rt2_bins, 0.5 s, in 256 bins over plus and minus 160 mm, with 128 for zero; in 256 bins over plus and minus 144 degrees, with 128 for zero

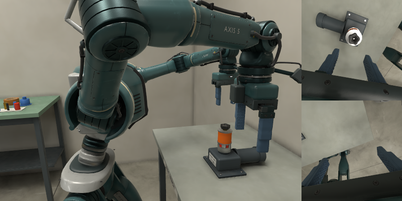R 409 -309 323, 0 0 -100, 0 -100 0, 110. L 485 104 289, 0 0 -100, -97 -26 0, 57. Base. Camera 203 -765 523, -3 97 -25, 100 2 -3

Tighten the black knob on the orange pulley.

0 128 128 128 128 128 128 0 131 154 154 128 128 128 124 128 128 128
